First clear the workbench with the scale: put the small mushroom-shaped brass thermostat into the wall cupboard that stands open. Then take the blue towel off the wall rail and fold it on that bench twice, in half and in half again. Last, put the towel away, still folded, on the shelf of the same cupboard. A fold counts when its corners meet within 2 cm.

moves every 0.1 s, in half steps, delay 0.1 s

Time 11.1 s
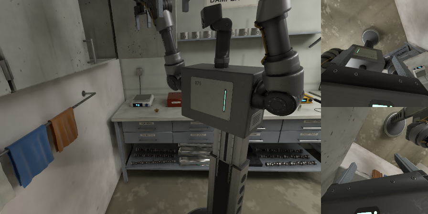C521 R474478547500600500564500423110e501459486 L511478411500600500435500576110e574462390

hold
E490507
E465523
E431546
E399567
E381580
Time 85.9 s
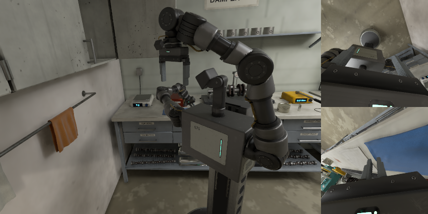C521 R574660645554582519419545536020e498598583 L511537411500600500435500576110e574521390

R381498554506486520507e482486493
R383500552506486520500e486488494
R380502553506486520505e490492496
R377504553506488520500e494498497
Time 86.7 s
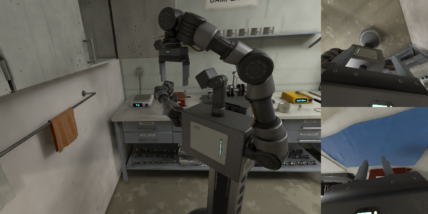C521 R529661664529590532406522524043e494596582 L511537411500600500435500576110e574521390

R381524545503488520504
R377528544503488520500
R384522543506490520500
R425510530504494516500
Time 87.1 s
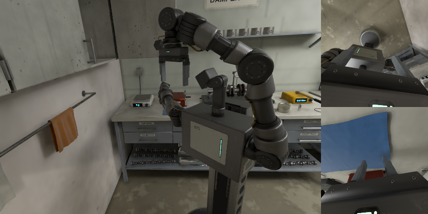C521 R505666673516593535402510517047e505600585 L511537411500600500435500576110e574521390

R466502514
hold
hold
hold
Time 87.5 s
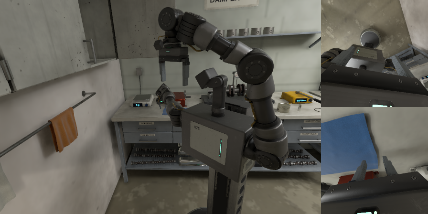C521 R498667675511593536401505516047e509605586 L511537411500600500435500576110e574521390

hold
hold
R501500501
Re506506503
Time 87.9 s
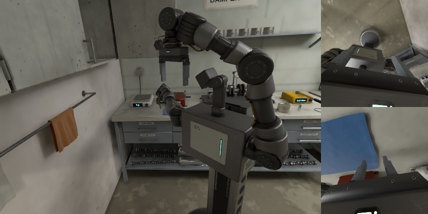C521 R498667675510593536401505515047e509605586 L511537411500600500435500576110e574521390

hold
hold
hold
hold
R500512500
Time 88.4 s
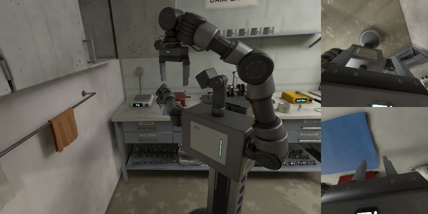C521 R499667676510593536401505515047e510606586 L511537411500600500435500576110e574521390

R499524501501500499500
R500532503
R500532503503500500500
R500532503
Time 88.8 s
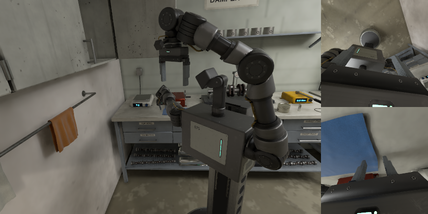C521 R498671676511592537401505515047e509607586 L511537411500600500435500576110e574521390

R499528501503500500500
R499518501
R500508500
R500508500499500499460
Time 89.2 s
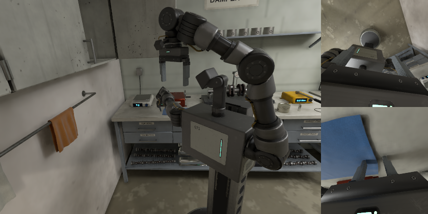C521 R498675676511592539401505516047e507609586 L511537410500600500435500576110e574521390

R500508500499500499460
R500508500499500499460
R507508499499502499464
hold
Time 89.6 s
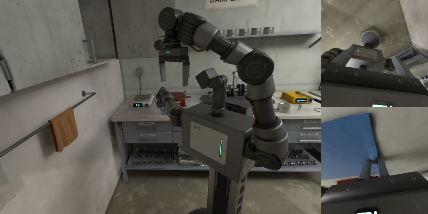C521 R499675676512592539401506516014e507609586 L511537410500600500435500576110e574521390

hold
hold
hold
hold
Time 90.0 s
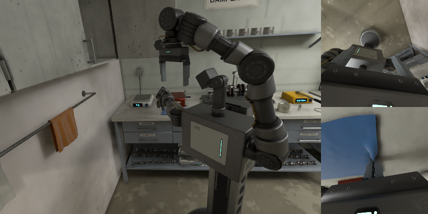C521 R499675676512592538402506517004e507609586 L511537410500600500436500576110e574521390

hold
R517484497497500494500
R538460493496500487500
R558442490496500479500e514466500
R566440487496500479500
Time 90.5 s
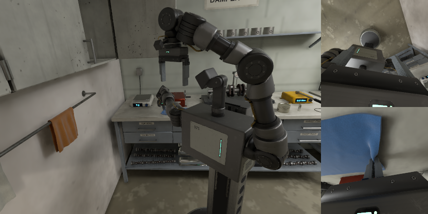C521 R503671676517591537402511516004e508607586 L511537411500600500435500576110e574521390

R579446483497500477500
R590458483496502479500
R600472481496502476500
R603484481494502477500e483488497
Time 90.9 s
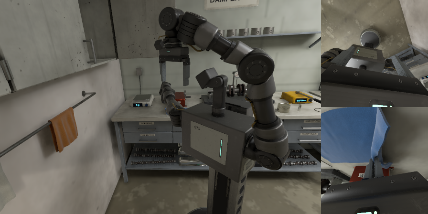C521 R518661673529589535405525516004e510601586 L511537411500600500435500576110e574521390

R605488480496500479500e458498494
R606490479496500482500e456504496
R602494480497500483500e473514499
R599502480499500484500e492520497
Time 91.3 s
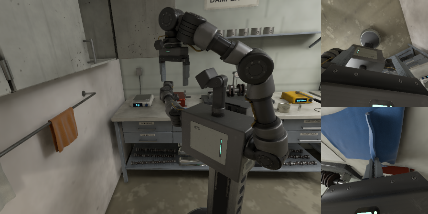C521 R538659670540585533409537515004e505600585 L511537411500600500435500576110e574521390

R596508483499500487500e501524501
R595512484499500487500e510524501
R592516484497502489500e517518506
R590516483499500490500
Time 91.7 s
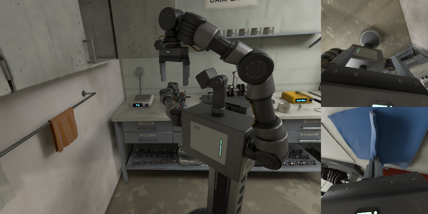C521 R557661667547582532412545514004e505604585 L511537411500600500435500576110e574521390

R590518483499500493500
R586520484499500493500
R575522487
R562524489
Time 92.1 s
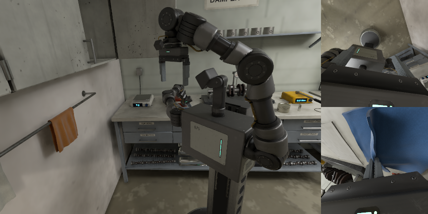C521 R573665664551580531414549514004e510607586 L511537411500600500435500576110e574521390

R554522491500500497500
R548524491
R533514493
hold
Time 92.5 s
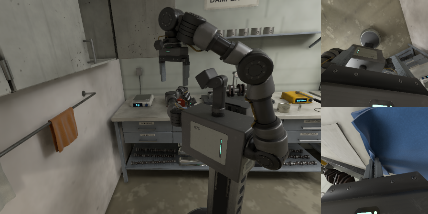C521 R583669662552580531414550514004e516610587 L511537411500600500435500576110e574521390

R501500499
hold
hold
hold
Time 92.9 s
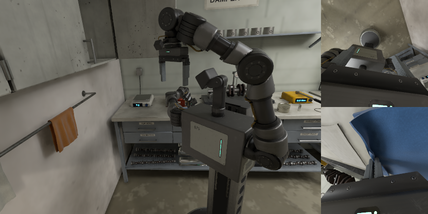C521 R584670662552580531414550514004e517610587 L511537411500600500435500576110e574521390

R507508501501500499500
R513514501501500499516
R511514500
hold
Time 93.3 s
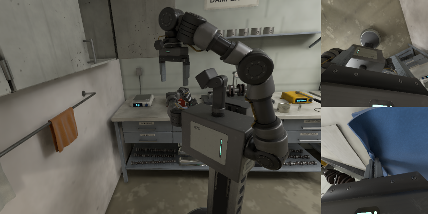C521 R586671662552579531415550515009e517611587 L511537411500600500435500576110e574521390

R501502499
R504500499
R523494494
R542484491
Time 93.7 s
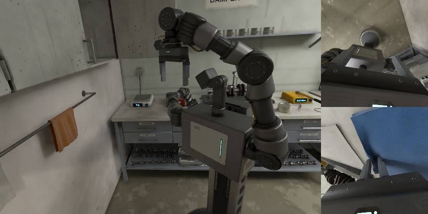C521 R586672662552579531415550515020e518612587 L511537411500600500435500576110e574521390

R555468490500500503500
R548456491501502507503
R525450489504510513500
R500454486506520520505
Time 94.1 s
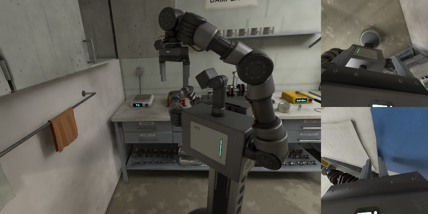C521 R595666660550581531414548516020e525609587 L511537411500600500435500576110e574521390

R482468484507528521500
R476482482506534520500
R473498482506534520500
R476502482506536520504
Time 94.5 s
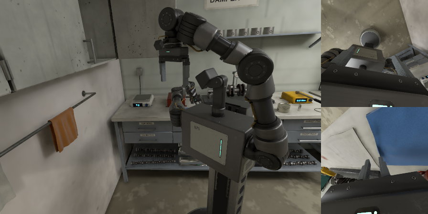C521 R592660657545585526413536534025e529602586 L511537411500600500435500576110e574521390

R475504480507536518500
R475504480506538517500
R472504480506538517500
R473504482506536517504
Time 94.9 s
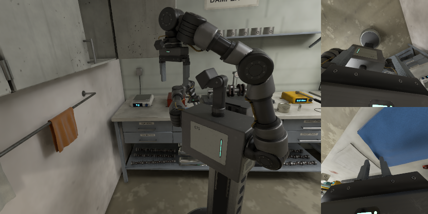C521 R587661654540590519420524556029e530599586 L511537411500600500435500576110e574521390

R472506483507536518500
R473506482507536518500
R473506482506536520500
R473504482504536518504
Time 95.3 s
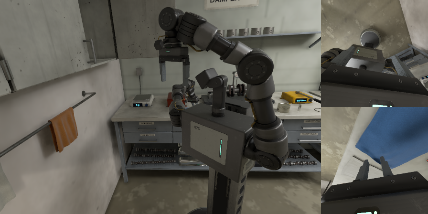C521 R582662650533593514434512574033e531596586 L511537411500600500435500576110e574521390

R472504483506538517500
R472504483506538517500
R470506482507536518500
R473504482507536518504e490482499
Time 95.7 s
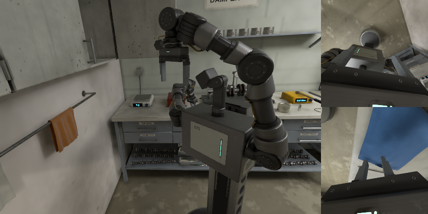C521 R576663647525596510454503588037e531594585 L511537411500600500435500576110e574521390

R472504483507536518500e483480497
R472502483506536517500
R472504483506536517500
R472504483506538517504
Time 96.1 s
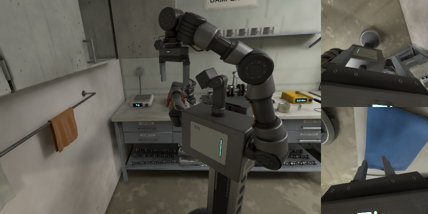C521 R571664644516598510476494597041e528591585 L511537411500600500435500576110e574521390

R470506484507538518500
R472504486507536518500
R472504486506536520500
R475502486506534517500
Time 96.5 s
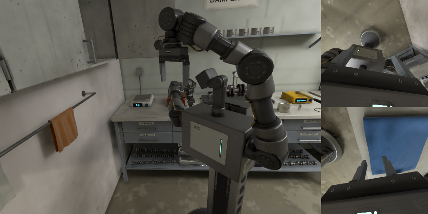C521 R566665641507599511502489599045e525589585 L511537411500600500435500576110e574521390

R483502489503522511500
R492500494501510504503
hold
hold
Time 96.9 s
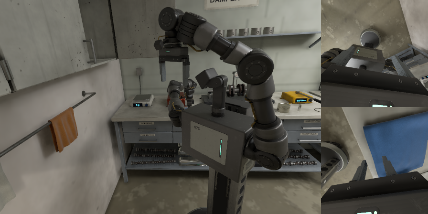C521 R563665639502599512515488598048e523588584 L511537411500600500435500576110e574521390

hold
hold
hold
R506530497
R508558494500498503500
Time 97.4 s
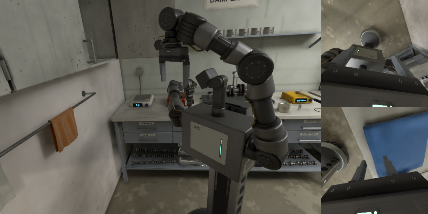C521 R563665639503599512515487598048e523587584 L511537411500600500435500576110e574521390

R507566493500496503500
R506548497
R501526499
hold
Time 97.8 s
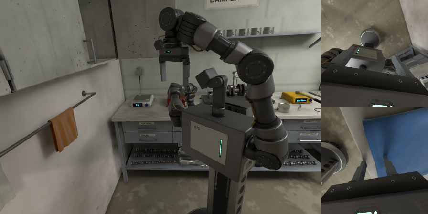C521 R564676639501599512514488598048e524593585 L511537411500600500435500576110e574521390

hold
R500506500499500499460
R500506500499500499460
R499506499500500500460
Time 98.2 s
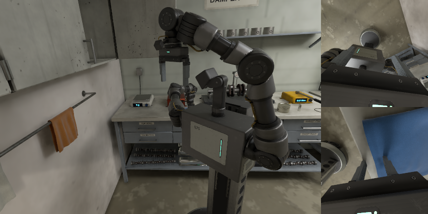C521 R564676639501599512514488598048e524593585 L511537411500600500435500576110e574521390

R500506500500500500460
R499506501500500500469
hold
hold
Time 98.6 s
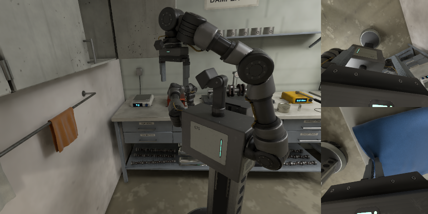C521 R564675638502599513514487598005e523593585 L511537410500600500435500576110e574521390

hold
hold
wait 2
R500494506
R500480511
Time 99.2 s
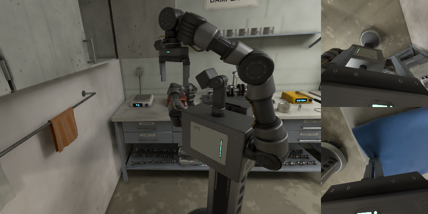C521 R564675638502599513514487598004e523593585 L511537410500600500435500576110e574521390

R501468518503500500500
R503464520506500500500
R503472514
hold
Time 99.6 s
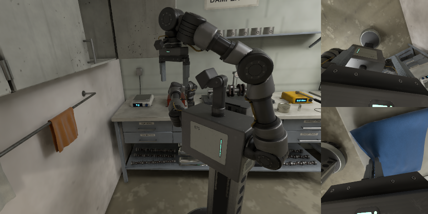C521 R564670642502599514514486598004e525591585 L511537411500600500435500576110e574521390

hold
R500500500
hold
hold
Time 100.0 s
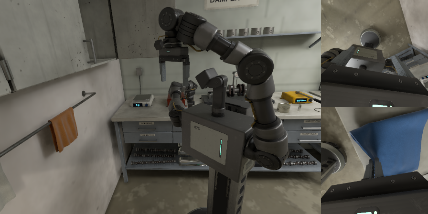C521 R564669642502599515514485598004e526590585 L511537411500600500435500576110e574521390

hold
hold
hold
hold
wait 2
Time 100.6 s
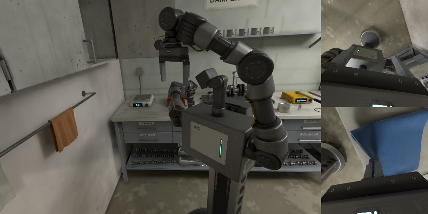C521 R564669642502599515514485598004e526590585 L511537411500600500435500576110e574521390

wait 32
R504484524508502497500
R507470547517502497500
R511462562524500496500
R513466566525500497500
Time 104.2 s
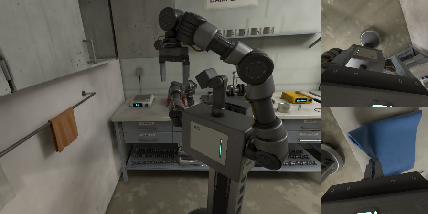C521 R565666646503598519514481597004e526590585 L511537411500600500435500576110e574521390

R513476569527500496500
R510486575530500496500
R510502575531500494500
R511512574531500494500
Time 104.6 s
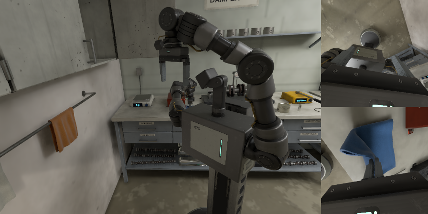C521 R567661659505594535513465593004e529590584 L511537411500600500435500576110e574521390

R511520565530500496500e497540508
R510522555527500496500
R506528545523500497500
R504526538518500496500
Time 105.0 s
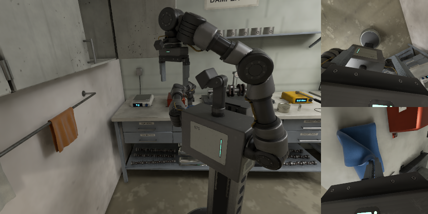C521 R569665671508586551512448585004e529596586 L511537411500600500435500576110e574521390

R503520525513500499500
hold
R501500501503500500500
R501498499
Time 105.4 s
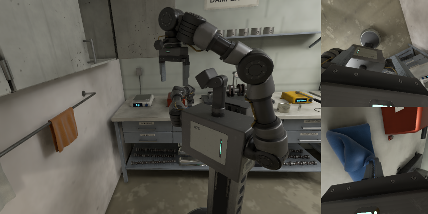C521 R570668677509581558512441580004e529600586 L511537411500600500435500576110e574521390

hold
hold
R499506501
R499512501500498500518
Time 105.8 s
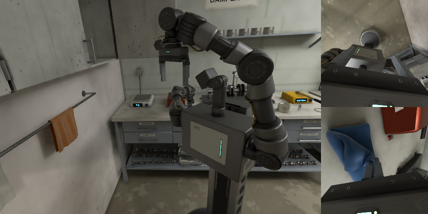C521 R570668677509581558512441580004e529600586 L511537411500600500435500576110e574521390

hold
hold
hold
R500500503
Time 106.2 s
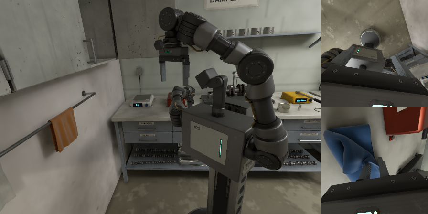C521 R570670677508581558511441580022e530601586 L511537411500600500435500576110e574521390

R503496520503500500500
R506490537506500500500
R507482549
R507470547506500500497
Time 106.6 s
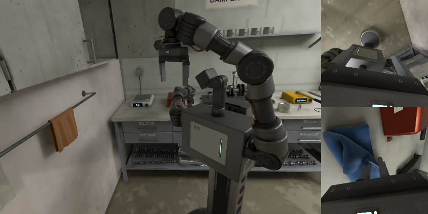C521 R570669680508580560511440579022e534602586 L511537411500600500435500576110e574521390

R506448523503498500500
R500436492497496500496
R494444458494490500500
R490466434494486500500e405448513
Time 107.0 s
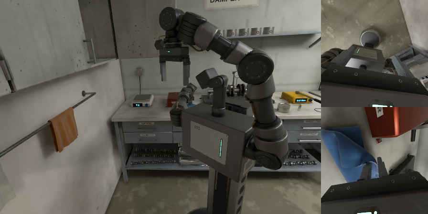C521 R571661685508579560510439579018e545602584 L511537411500600500435500576110e574521390

R491482418494482500500e395468509
R491492410494480500496e421480506
R493498402494478500500
R491502398494478500500
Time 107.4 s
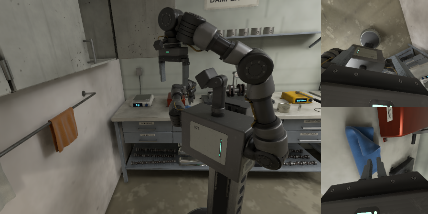C521 R569656671502581558501442581014e528595586 L511537411500600500435500576110e574521390

R493502419496482501500
R494502458
hold
hold
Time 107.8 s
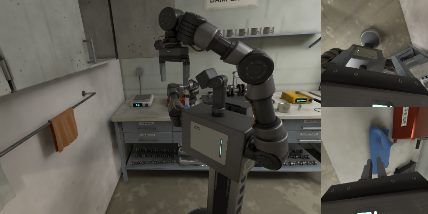C521 R568656656495582557492443582014e521593586 L511537410500600500435500576110e574521390

hold
hold
R500498497
R500498497
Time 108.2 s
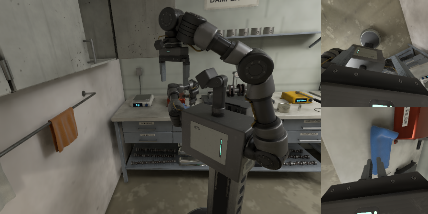C521 R568656656495583556492444582014e521593586 L511537411500600500435500576110e574521390

R500500497
R501500499
hold
hold
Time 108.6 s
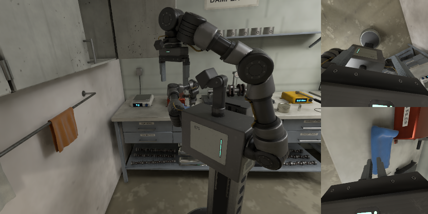C521 R568656656495583556492444582014e521593585 L511537411500600500435500576110e574521390

hold
R524510513493510499496
R548520525486520500493
R565526534483528500500
R564524532484526501495
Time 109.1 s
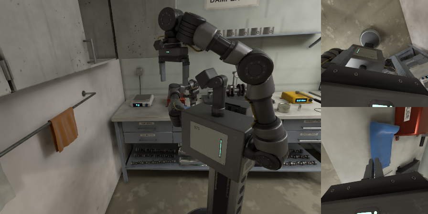C521 R572658658498585552497448585004e526594586 L511537411500600500435500576110e574521390

R547518524487520501500
R531510514493514501500
R517506508494510500500
R516506507496508499500
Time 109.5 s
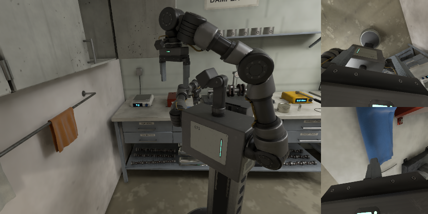C521 R581662663504590544509456589000e542596584 L511537411500600500435500576110e574521390

R514506508497506500500
R525502514501506499500e540500489
R530500516503508497500e528484489
R518502507497508500500e511468491
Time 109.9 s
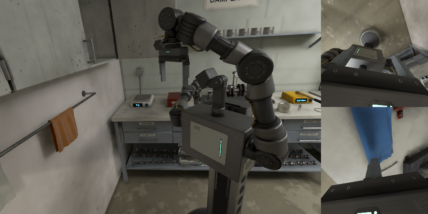C521 R584663665507590542513457589000e550598582 L511537411500600500435500576110e574521390

R499508496493504501500e503474494
Re496486499
hold
R499500501
